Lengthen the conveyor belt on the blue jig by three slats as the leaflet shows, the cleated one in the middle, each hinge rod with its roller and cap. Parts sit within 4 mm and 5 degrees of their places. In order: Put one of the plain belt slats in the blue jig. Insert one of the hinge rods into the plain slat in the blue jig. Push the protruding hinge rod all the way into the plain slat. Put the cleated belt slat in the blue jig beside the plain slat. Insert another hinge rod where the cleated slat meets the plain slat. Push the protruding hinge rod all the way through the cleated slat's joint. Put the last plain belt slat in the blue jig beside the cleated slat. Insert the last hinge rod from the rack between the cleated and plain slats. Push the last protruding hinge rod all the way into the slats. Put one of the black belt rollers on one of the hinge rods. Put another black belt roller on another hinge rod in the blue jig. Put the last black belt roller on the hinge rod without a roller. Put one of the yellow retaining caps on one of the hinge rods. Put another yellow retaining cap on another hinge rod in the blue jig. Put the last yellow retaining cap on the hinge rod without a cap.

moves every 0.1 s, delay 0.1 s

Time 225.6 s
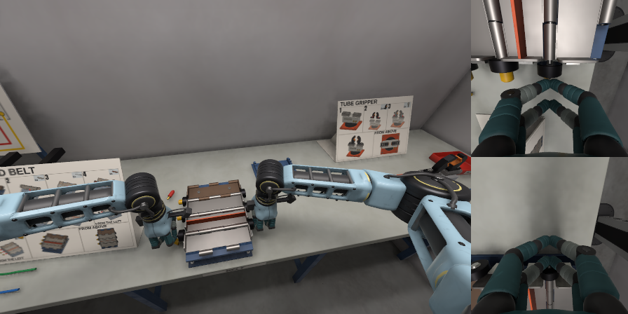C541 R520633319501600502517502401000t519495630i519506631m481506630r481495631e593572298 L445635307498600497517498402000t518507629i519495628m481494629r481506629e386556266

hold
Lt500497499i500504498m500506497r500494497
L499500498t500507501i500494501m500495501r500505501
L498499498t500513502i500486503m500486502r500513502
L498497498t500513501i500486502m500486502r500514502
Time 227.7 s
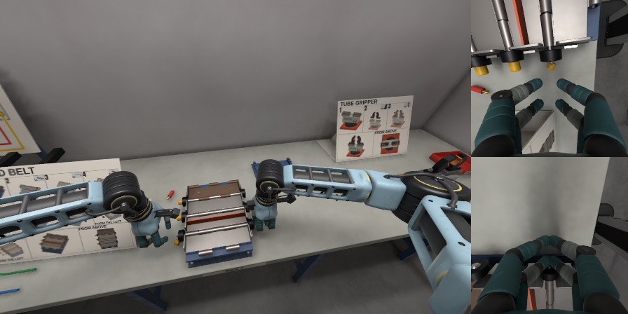C541 R520633319501600502516502401000t519495630i519506631m481506630r481495631e593572298 L440633309507599510495510401020t518518630i519482630m481483631r481517631e379557254

L497525503512517495500t500498499i500504499m500504499r500496499
L501515501t500500501i500499501m500498501r500502501
L502509500m500498500
R500499499 Lt500501501
hold
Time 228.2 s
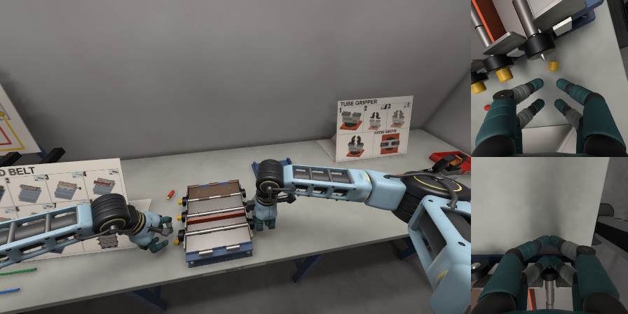C541 R520633319501600502516502401000t519495630i519506631m481506630r481495631e593572298 L439642311516597520477524406019t518518632i519483631m481483631r481517631e377560250

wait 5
L501499499
hold
hold
hold
hold
L504504498
L508508497500499500500
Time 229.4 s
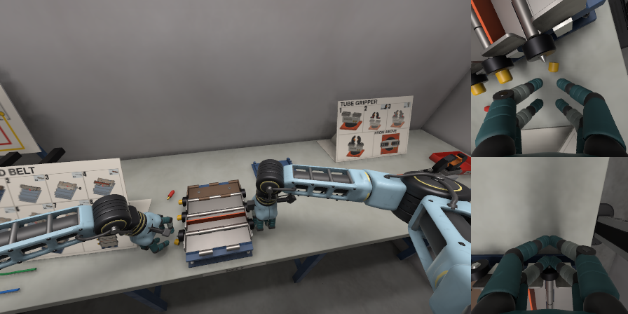C541 R521633319501600502517502401000t519495630i519506631m481506630r481495631e593572298 L439642312516597521477524406020t518518632i519482631m481482631r481518631e377560250

L511511496
L512511495
L510509495
L508507496t500494500i500505500m500504501r500494500e504500508
L506505497
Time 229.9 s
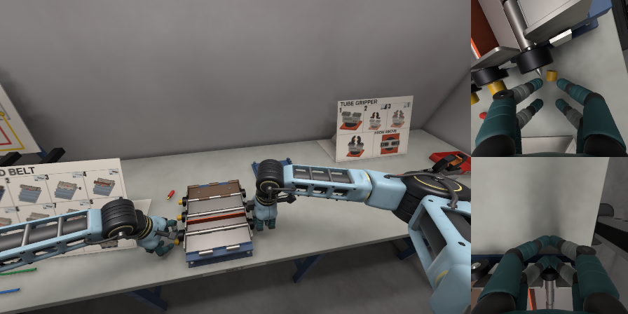C541 R521633319501600502517502401000t519495630i519506631m481506630r481495631e593572298 L443646310516597521478524405020t518518632i519482631m481482631r481518631e379562253

L504503498t500495500i500505500m500505500
Lt500496499i500504499m500504499r500495499
Lt500499500i500502500r500499500
Lm500501500
hold
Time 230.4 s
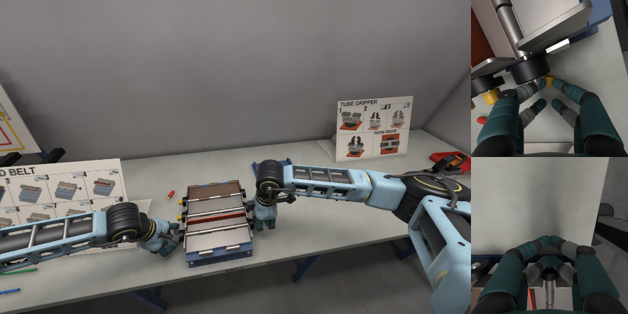C541 R521634319501600502517502401000t519495630i519506631m481506630r481495631e593572298 L444647310516597521477524406009t518512632i519487632m481488631r481511631e379562254

Lt500499499
Li500502499
hold
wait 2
L494500500i500502500
L488499500i500503500
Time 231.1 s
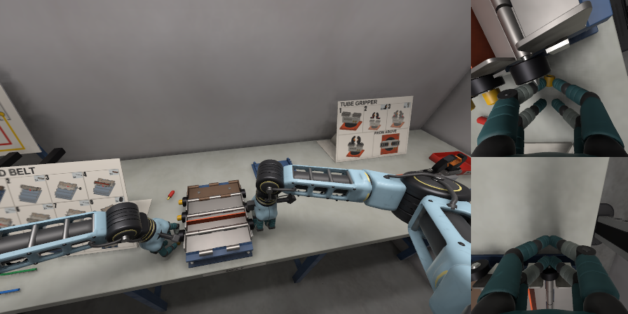C541 R521634319501600502516502401000t519495630i519506631m481506630r481495631e593572298 L444647310516597521477524406008t518512631i519488631m481488631r481511631e379562254

L480499501t501499500
L475500502i500503499
L472500503
L473499503
L478499502t499501500i500499500
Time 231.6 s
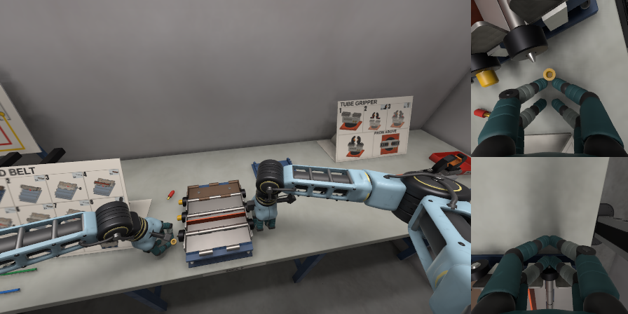C541 R521634319501600502516502401000t519495630i519506631m481506630r481495631e594572298 L437647311516597521477524406005t519511631i519490631m481488631r481511631e377561249

L484499501
L490500501
L494499500
hold
hold
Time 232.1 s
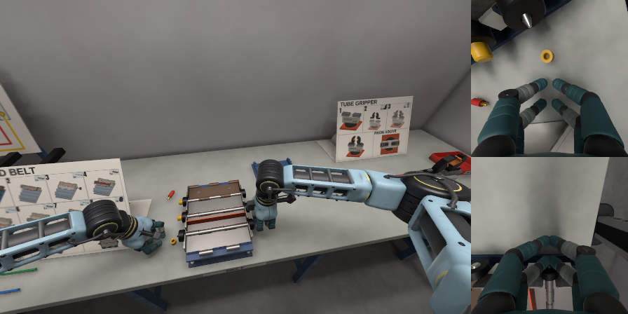C541 R521634319501600502516502401000t519495630i519506631m481506630r481495631e594572298 L431647312516597521477524406007t518512631i519489631m481488631r481511631e376561246

hold
hold
R510499501 L503492499497496501500t500508500i500491500m500492500r500508500
R521500503 L507484498494491503500
R533500504 L517478496487481506500i500493500
R538501505 L525479495482472509500
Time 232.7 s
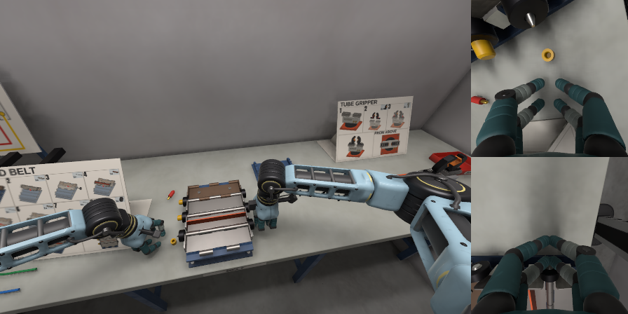C541 R524634320501600502517502401000t519495630i519506631m481506630r481495631e598571295 L432644311514597518482520404021t518519631i519482631m481482631r481517631e377560249

R535501504 L528486494480469511500m500499500
R527500504 L526495495483472510500r500501500
R517500502 L518503496488481508500e522500534
L509508497e514501520
L503508497e507499510
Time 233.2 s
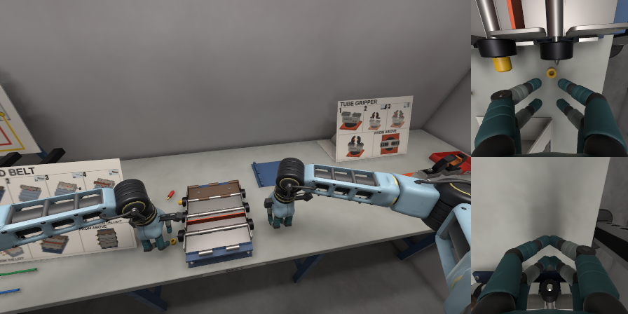C541 R534634321500600502516502401000t519495630i519506631m481506630r481495631e603569290 L440641308499600498515499401023t518520631i519480631m481480631r481519631e385559263

L500506497e503500504
hold
hold
hold
hold
hold
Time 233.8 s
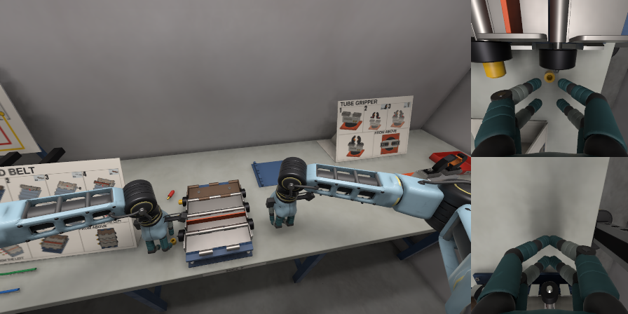C541 R535634322501600502516502401000t519495630i519506631m481506630r481495631e604569290 L440642308498600497516497401023t518520631i519480631m481480631r481520631e386559264

L501504500
L501509500501500499500
L501513500
L500514499
L500511499
L500508499t500495500i500505500m500505500r500494500
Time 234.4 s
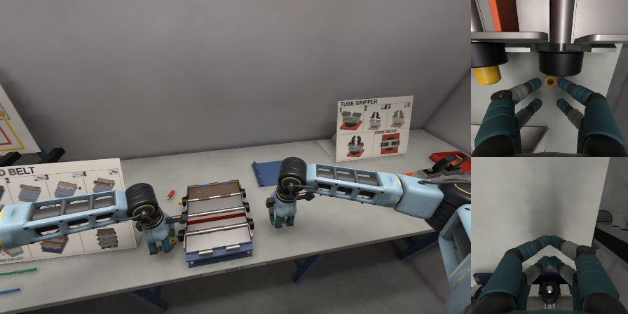C541 R535634322501600502516502401000t519495630i519506631m481506630r481495631e604569290 L441647308499600498516498401023t518520631i519480631m481480631r481520631e386561265

hold
L500503499t500495500i500505500m500505500r500494500
Lt500495500i500505500m500505500r500494500
Lt500501500i500500499m500505500r500495500
Lt500499499i500502499m500502499r500498499
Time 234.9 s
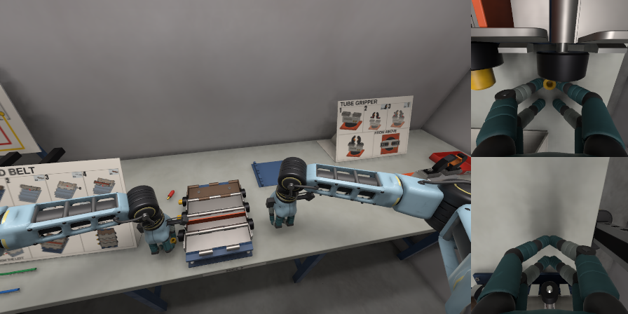C541 R535634322501600502516502401000t519495630i519506631m481506630r481495631e604569290 L441648308499600498516498401015t518515631i519484631m481487631r481511631e386561265

Lt500495498i500508497m500505498r500496498
Lt500491497i500513496m500509496r500492496
Lt500491497i500514495m500510495r500489495
hold
Lm500506497
hold
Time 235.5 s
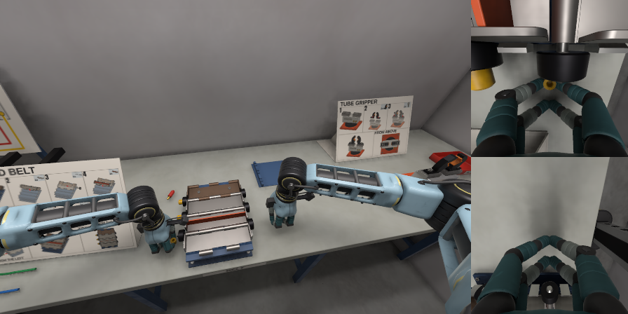C541 R535634322501600502516502401000t519495630i519506631m481506630r481495631e604569290 L441648308499600498516498401012t518514631i519486631m481493628r481506629e386561265

hold
R491499498 L500488499
R481498496 L500475501
R470498495 L502454505
R465498494 L503440512
R469498494 L506434525
R477499495 L509438540
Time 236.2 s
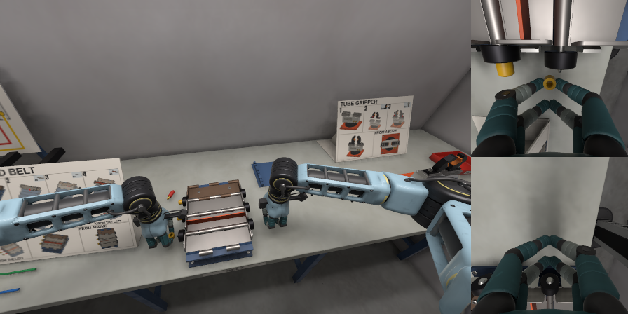C541 R527633320501600502517502401000t519495630i519506631m481506630r481495631e597571295 L441635310499600498517498401012t518514631i519486631m481493628r481506629e386555264

L512453557
L515470570
L517484576e551497545
R499499499 L518493576500499500500e557500543
L516501567e556505537
